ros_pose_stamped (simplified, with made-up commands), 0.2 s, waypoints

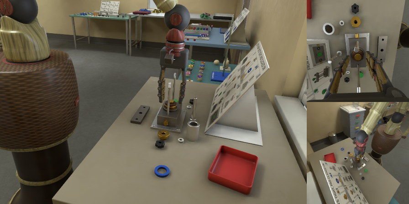R 594 -135 899, 0 0 -100, -96 28 0, 56. Base. Camera 495 -913 1263, 4 89 -44, 100 -3 3
pose: {position: {x: 0.5938, y: -0.1353, z: 0.8987}, orientation: {x: 0.600, y: -0.800, z: 0.000, w: 0.001}}
gripper: {position: 0.0562}
base: {forward: 0.0000, left: 0.0000, turn_left: 0.000}

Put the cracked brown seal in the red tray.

pose: {position: {x: 0.5933, y: -0.1352, z: 0.8932}, orientation: {x: 0.600, y: -0.800, z: -0.001, w: 0.000}}
base: {forward: 0.0001, left: -0.0001, turn_left: 0.000}
